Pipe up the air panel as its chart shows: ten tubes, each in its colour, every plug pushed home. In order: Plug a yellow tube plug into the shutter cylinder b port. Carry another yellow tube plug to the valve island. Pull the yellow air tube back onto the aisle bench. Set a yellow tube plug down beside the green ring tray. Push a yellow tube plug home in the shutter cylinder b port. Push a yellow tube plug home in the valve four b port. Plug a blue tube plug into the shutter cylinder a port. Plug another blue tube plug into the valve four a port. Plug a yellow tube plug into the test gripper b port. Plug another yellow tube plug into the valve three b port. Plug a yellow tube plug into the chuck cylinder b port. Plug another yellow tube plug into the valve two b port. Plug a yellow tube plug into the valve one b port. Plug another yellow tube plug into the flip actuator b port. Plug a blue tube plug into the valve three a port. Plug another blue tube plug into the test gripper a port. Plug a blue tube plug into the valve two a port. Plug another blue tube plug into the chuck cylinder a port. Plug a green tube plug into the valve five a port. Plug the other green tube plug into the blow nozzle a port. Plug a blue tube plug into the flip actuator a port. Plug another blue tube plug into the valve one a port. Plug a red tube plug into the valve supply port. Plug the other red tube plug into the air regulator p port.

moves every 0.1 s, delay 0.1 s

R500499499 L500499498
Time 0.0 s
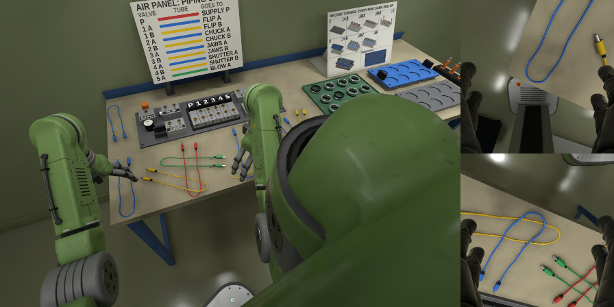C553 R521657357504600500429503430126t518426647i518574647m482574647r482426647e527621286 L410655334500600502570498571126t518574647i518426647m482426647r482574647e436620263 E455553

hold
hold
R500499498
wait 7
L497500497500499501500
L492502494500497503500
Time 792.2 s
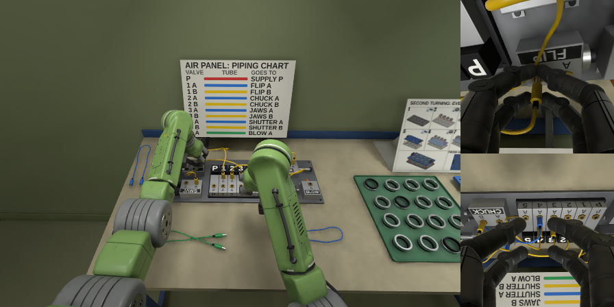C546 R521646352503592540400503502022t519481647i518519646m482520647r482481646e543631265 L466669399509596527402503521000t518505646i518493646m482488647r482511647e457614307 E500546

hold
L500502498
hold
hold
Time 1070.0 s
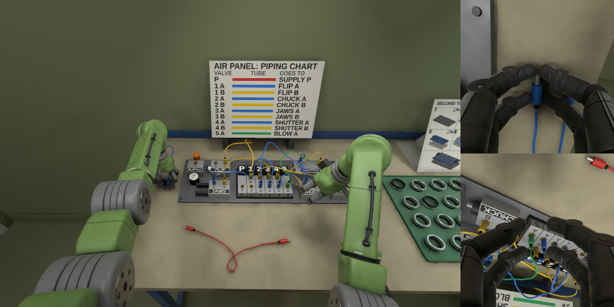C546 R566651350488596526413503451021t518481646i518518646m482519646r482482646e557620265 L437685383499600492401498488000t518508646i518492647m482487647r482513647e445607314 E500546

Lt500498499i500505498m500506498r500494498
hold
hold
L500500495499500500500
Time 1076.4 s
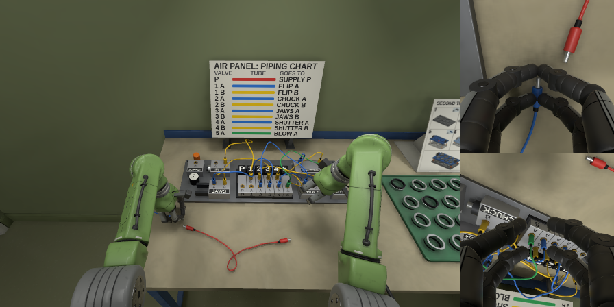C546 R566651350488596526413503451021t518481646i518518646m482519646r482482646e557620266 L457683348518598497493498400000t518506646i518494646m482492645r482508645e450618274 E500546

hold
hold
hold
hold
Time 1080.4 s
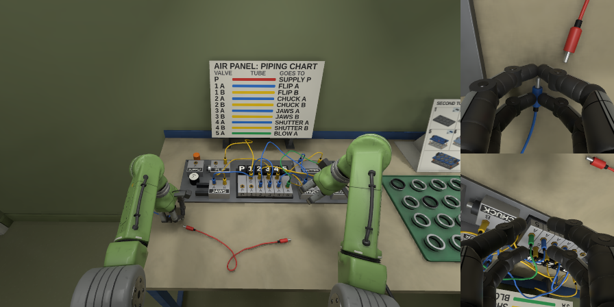C546 R566651350488596526413503451021t518481646i518518646m482519646r482482646e557620266 L457683348518598497493498400000t518506646i518494646m482492645r482508645e450618274 E500546

hold
hold
hold
hold
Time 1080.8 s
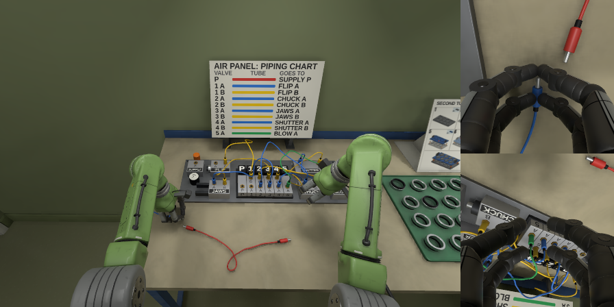C546 R566651350488596526413503451021t518481646i518518646m482519646r482482646e557620266 L457683348518598497493498400000t518506646i518494646m482492645r482508645e450618274 E500546

hold
hold
hold
hold
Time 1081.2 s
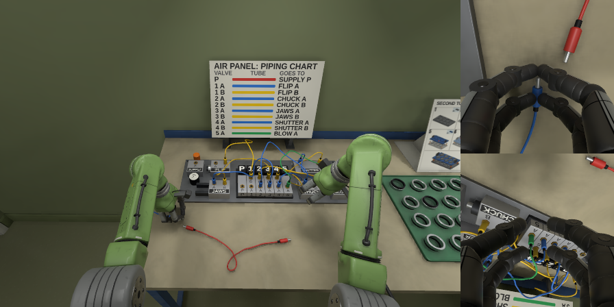C546 R566651350488596526413503451021t518481646i518518646m482519646r482482646e557620266 L457683348518598497493498400000t518506646i518494646m482492645r482508645e450618274 E500546

hold
hold
hold
hold
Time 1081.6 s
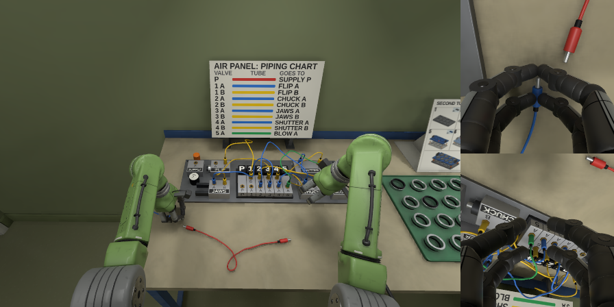C546 R566651350488596526413503451021t518481646i518518646m482519646r482482646e557620266 L457683348518598497493498400000t518506646i518494646m482492645r482508645e450618274 E500546

hold
hold
hold
hold
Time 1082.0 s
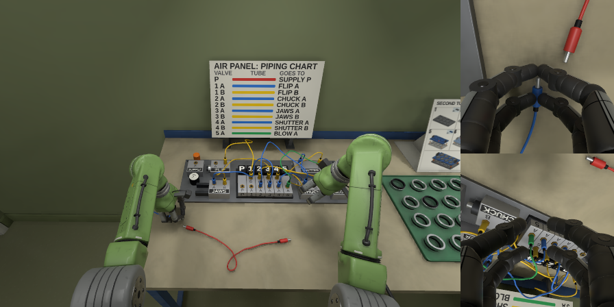C546 R566651350488596526413503451021t518481646i518518646m482519646r482482646e557620266 L457683348518598497493498400000t518506646i518494646m482492645r482508645e450618274 E500546

hold
hold
hold
hold
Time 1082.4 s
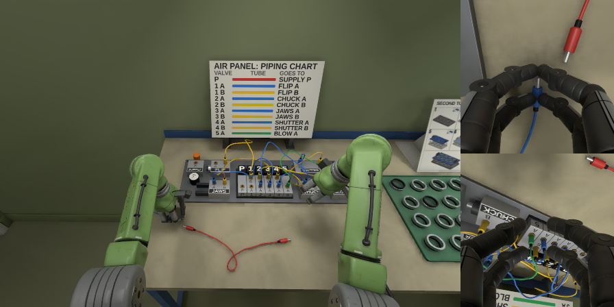C546 R566651350488596526413503451021t518481646i518518646m482519646r482482646e557620266 L457683348518598497493498400000t518506646i518494646m482492645r482508645e450618274 E500546

hold
hold
hold
hold
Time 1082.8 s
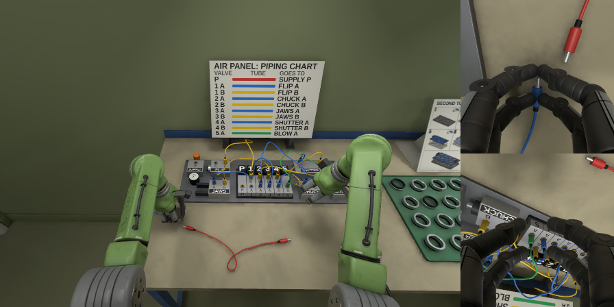C546 R566651350488596526413503451021t518481646i518518646m482519646r482482646e557620266 L457683348518598497493498400000t518506646i518494646m482492645r482508645e450618274 E500546

hold
hold
hold
hold
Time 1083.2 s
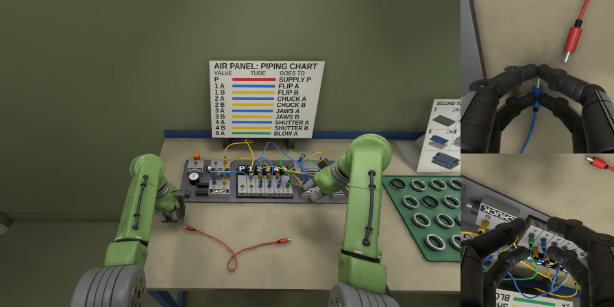C546 R566651350488596526413503451021t518481646i518518646m482519646r482482646e557620266 L457683348518598497493498400000t518506646i518494646m482492645r482508645e450618274 E500546

hold
hold
hold
hold
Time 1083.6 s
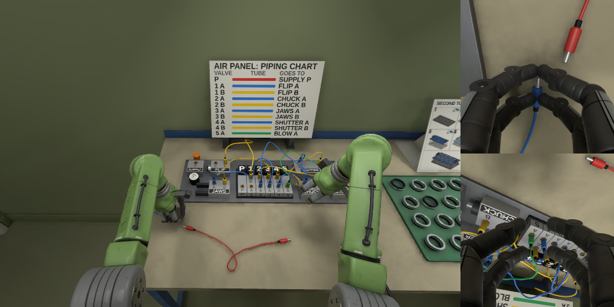C546 R566651350488596526413503451021t518481646i518518646m482519646r482482646e557620266 L457683348518598497493498400000t518506646i518494646m482492645r482508645e450618274 E500546

hold
hold
hold
hold
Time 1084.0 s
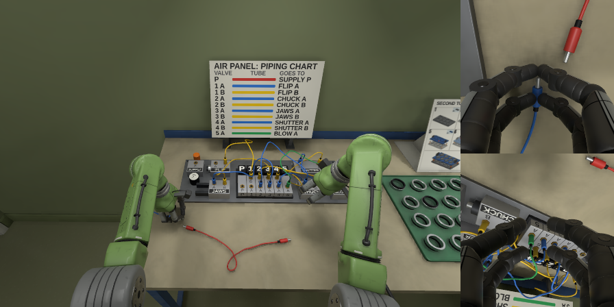C546 R566651350488596526413503451021t518481646i518518646m482519646r482482646e557620266 L457683348518598497493498400000t518506646i518494646m482492645r482508645e450618274 E500546

hold
hold
hold
hold
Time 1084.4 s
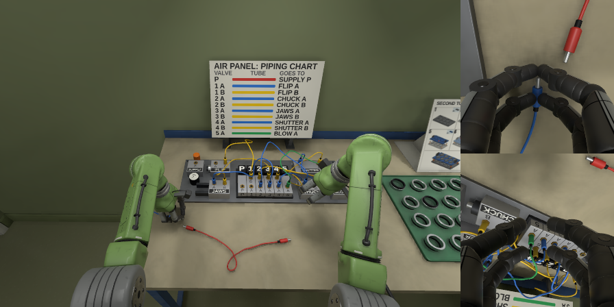C546 R566651350488596526413503451021t518481646i518518646m482519646r482482646e557620266 L457683348518598497493498400000t518506646i518494646m482492645r482508645e450618274 E500546

hold
hold
hold
hold
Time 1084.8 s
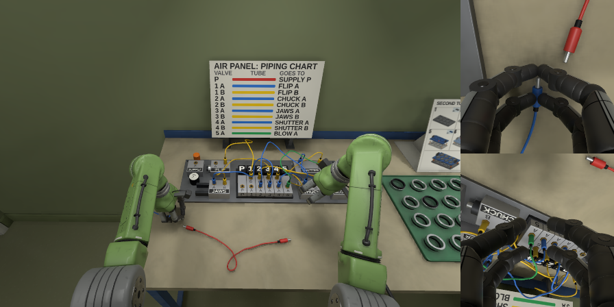C546 R566651350488596526413503451021t518481646i518518646m482519646r482482646e557620266 L457683348518598497493498400000t518506646i518494646m482492645r482508645e450618274 E500546

hold
hold
hold
hold
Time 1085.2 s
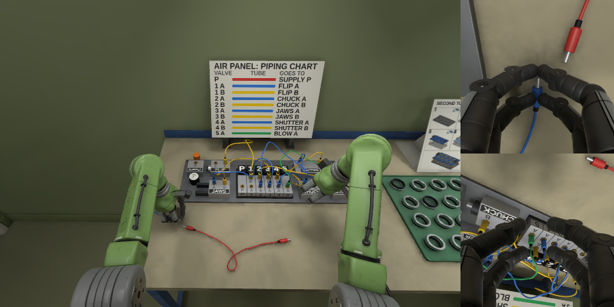C546 R566651350488596526413503451021t518481646i518518646m482519646r482482646e557620266 L457683348518598497493498400000t518506646i518494646m482492645r482508645e450618274 E500546

hold
hold
hold
hold
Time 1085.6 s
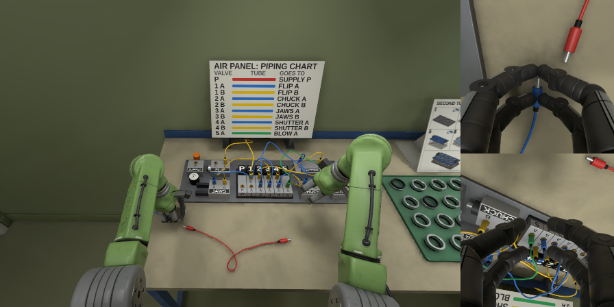C546 R566651350488596526413503451021t518481646i518518646m482519646r482482646e557620266 L457683348518598497493498400000t518506646i518494646m482492645r482508645e450618274 E500546

hold
hold
hold
hold
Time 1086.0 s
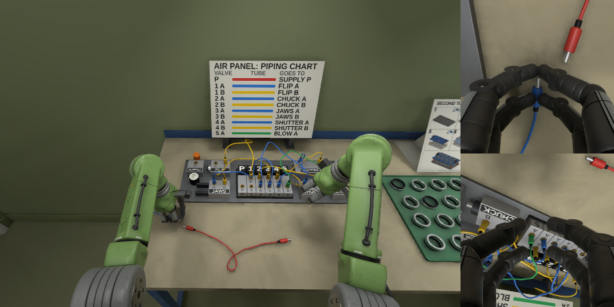C546 R566651350488596526413503451021t518481646i518518646m482519646r482482646e557620266 L457683348518598497493498400000t518506646i518494646m482492645r482508645e450618274 E500546

hold
hold
hold
hold
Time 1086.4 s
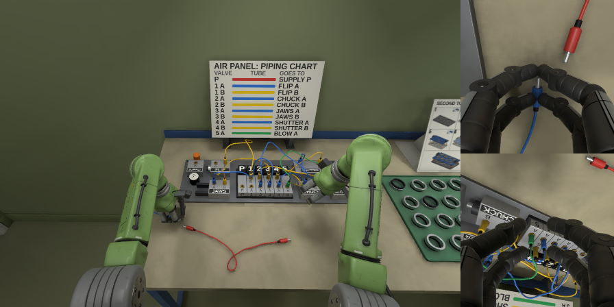C546 R566651350488596526413503451021t518481646i518518646m482519646r482482646e557620266 L457683348518598497493498400000t518506646i518494646m482492645r482508645e450618274 E500546

hold
hold
hold
hold
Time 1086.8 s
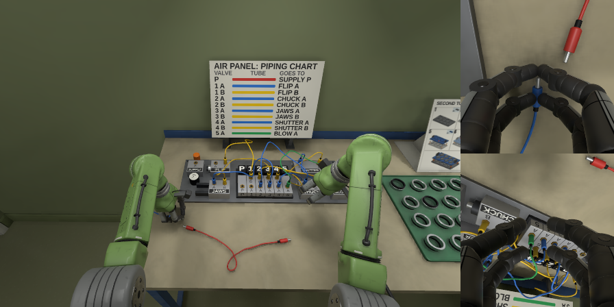C546 R566651350488596526413503451021t518481646i518518646m482519646r482482646e557620266 L457683348518598497493498400000t518506646i518494646m482492645r482508645e450618274 E500546

hold
hold
hold
hold
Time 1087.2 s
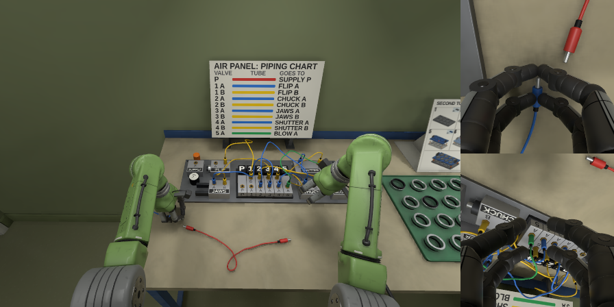C546 R566651350488596526413503451021t518481646i518518646m482519646r482482646e557620266 L457683348518598497493498400000t518506646i518494646m482492645r482508645e450618274 E500546

hold
hold
hold
hold
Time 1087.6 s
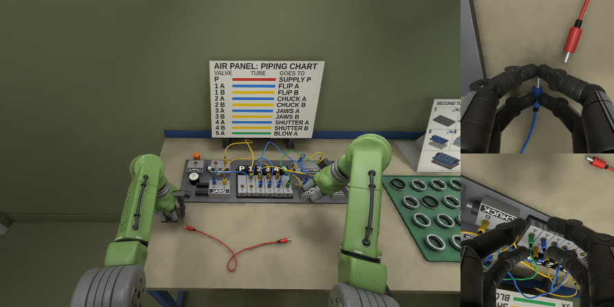C546 R566651350488596526413503451021t518481646i518518646m482519646r482482646e557620266 L457683348518598497493498400000t518506646i518494646m482492645r482508645e450618274 E500546

hold
hold
hold
hold
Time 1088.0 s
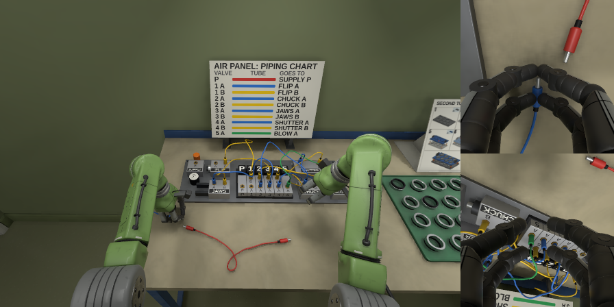C546 R566651350488596526413503451021t518481646i518518646m482519646r482482646e557620266 L457683348518598497493498400000t518506646i518494646m482492645r482508645e450618274 E500546

hold
hold
hold
hold
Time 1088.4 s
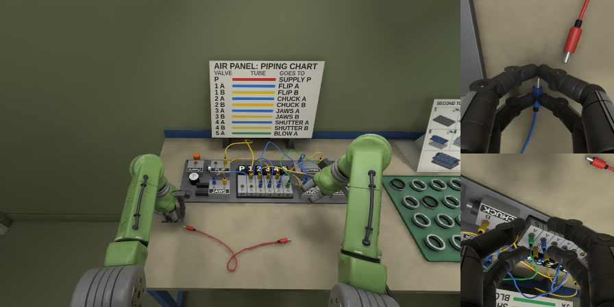C546 R566651350488596526413503451021t518481646i518518646m482519646r482482646e557620266 L457683348518598497493498400000t518506646i518494646m482492645r482508645e450618274 E500546

hold
hold
hold
Lt500498499
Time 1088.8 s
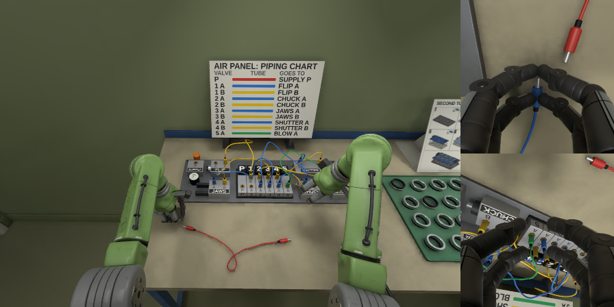C546 R566651350488596526413503451021t518481646i518518646m482519646r482482646e557620266 L457683348518598497493498400000t518506646i518494646m482492645r482508645e450618274 E500546

Lt500499499i500502499m500501500
Lt500503500i500498500m500498501r500501501
L501505498t500505501i500495501m500497502r500503502
Lm500497502
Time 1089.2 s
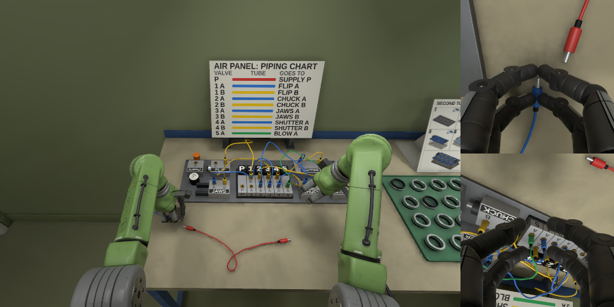C546 R566651350488596526413503451021t518481646i518518646m482519646r482482646e557620266 L457683348518598497493498400000t518508646i518493646m482491645r482509645e450618274 E500546

Lm500496502r500504502
Lt500501500m500496502r500504502
Li500499500m500495502r500505502
hold
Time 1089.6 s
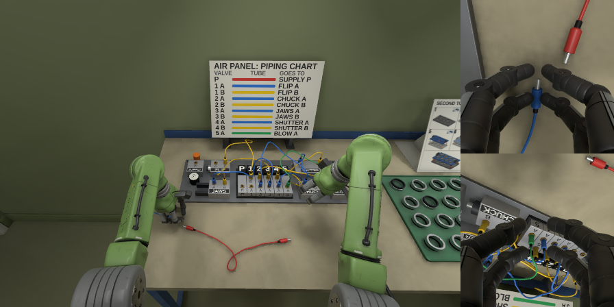C546 R566651350488596526413503451021t518481646i518518646m482519646r482482646e557620266 L458683348518598497493498400007t518512647i518489647m482487647r482512647e450618274 E500546

Lr500501501
hold
Lm500499501
Lr500501501
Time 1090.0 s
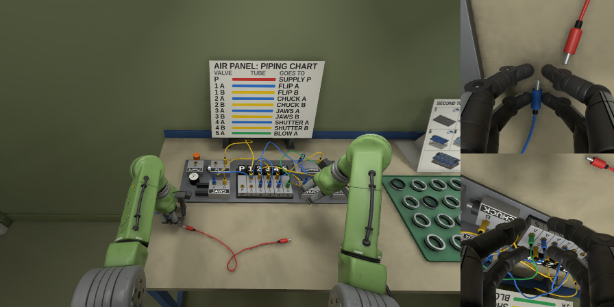C546 R566651350488596526413503451021t518481646i518518646m482519646r482482646e557620265 L458683348518598497493498400007t518512647i518488647m482487647r482512647e450618274 E500546

Lm500500501
Lm500501500r500501500
hold
Lr500499500
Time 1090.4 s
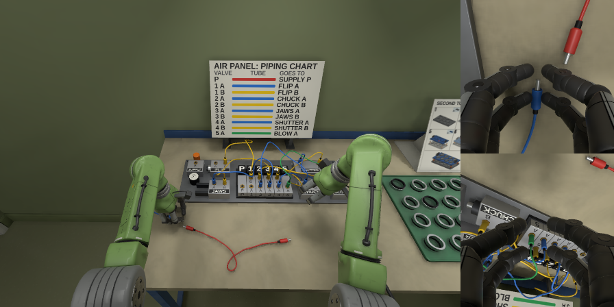C546 R566651350488596526413503451021t518481646i518518646m482519646r482482646e557619265 L458683348518598497493498400007t518512647i518488647m482487647r482513647e450618274 E500546

Lr500499500
Lm500501500
hold
hold
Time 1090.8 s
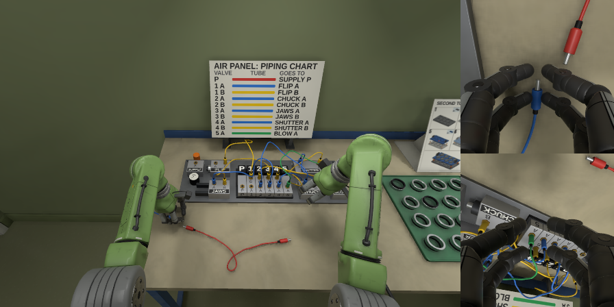C546 R566651350488596526413503451021t518481646i518518646m482519646r482482646e557620265 L458683348518598497493498400007t518512647i518488647m482487647r482513647e450618274 E500546

hold
Lm500502500
Lr500499500
Lm500502499
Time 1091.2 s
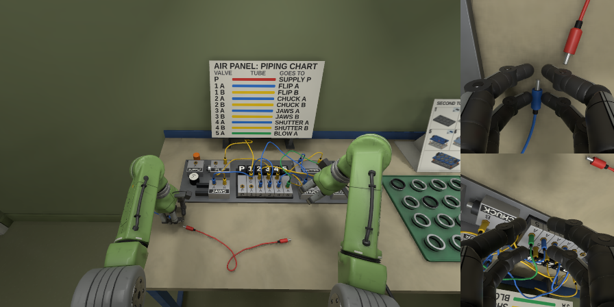C546 R566651350488596526413503451021t518481646i518518646m482519646r482482646e557620265 L458683348518598497493498400007t518512647i518488647m482487647r482513647e450618274 E500546

Lr500498499
Lm500503499
hold
hold
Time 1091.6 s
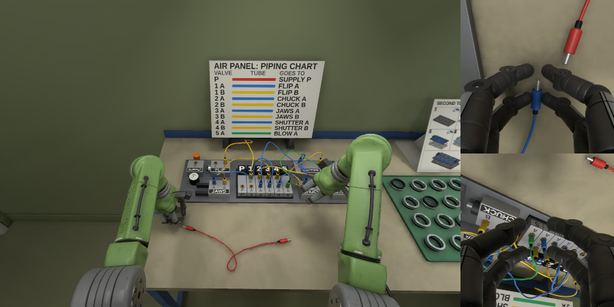C546 R566651350488596526413503451021t518481646i518518646m482519646r482482646e557620265 L458684348518598497493498400007t518512647i518488647m482487647r482512647e450618274 E500546

hold
Lr500498500
hold
Lm500503499
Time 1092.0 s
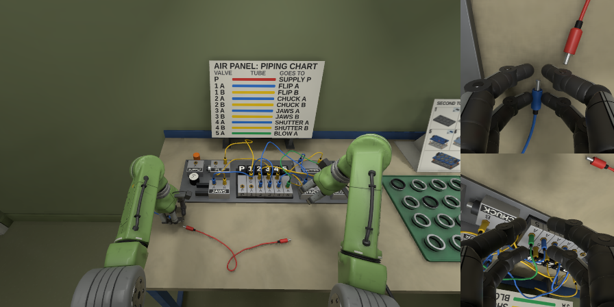C546 R566651350488596526413503451021t518481646i518518646m482519646r482482646e557620265 L458684348518598497493498400007t518512647i518488647m482488647r482512647e450618274 E500546

Lr500497499
Lm500504499
hold
hold
